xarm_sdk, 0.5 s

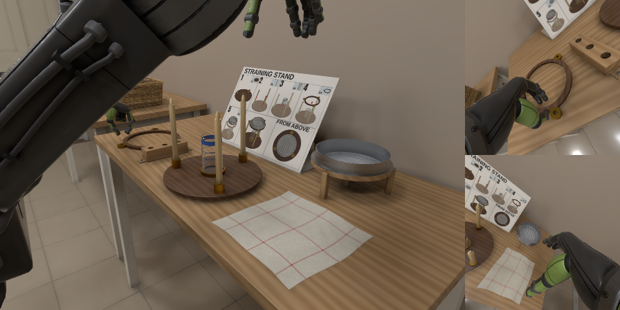R 518 -170 395, 0 0 -100, 100 0 0, 96, tips 15 -12 123, 21 106 124, 4 106 125, -13 107 122, -28 104 102. L 417 517 59, 1 0 -100, -100 -3 -1, 18, tips 16 -33 123, 24 -65 125, 6 -66 124, -10 -41 60, -21 -40 55. Base. Camera 133 -587 395, 53 76 -38, 82 -58 -1
right.set_servo_cartesian([517.6, -170.2, 395.3, -179.9, 0.1, 90.0])
right.set_gripper_position(850)
right.move_thumb(14.9, -11.9, 123.1)
right.move_index(21.1, 105.6, 124.2)
right.move_middle(3.9, 106.2, 125.3)
right.move_ring(-12.6, 106.7, 121.6)
right.move_little(-28.2, 104.4, 102.2)
left.set_servo_cartesian([416.5, 517.3, 58.5, -179.6, -0.2, -88.2])
left.set_gripper_position(155)
left.move_thumb(15.5, -32.8, 122.8)
left.move_index(23.5, -64.8, 124.8)
left.move_middle(5.9, -65.8, 124.4)
left.move_ring(-10.0, -40.8, 60.4)
left.move_little(-21.1, -40.2, 54.5)
base.move(0.0, 0.0, 0.0)

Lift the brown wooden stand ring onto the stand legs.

right.set_servo_cartesian([517.6, -170.0, 395.3, -180.0, 0.1, 90.0])
left.set_servo_cartesian([415.6, 516.3, 52.7, -180.0, -0.1, -88.2])
left.set_gripper_position(345)
left.move_thumb(15.0, -17.5, 124.2)
left.move_index(23.8, -75.9, 125.3)
left.move_middle(5.9, -75.8, 125.6)
left.move_ring(-10.1, -40.6, 65.4)
left.move_little(-20.9, -39.7, 58.9)
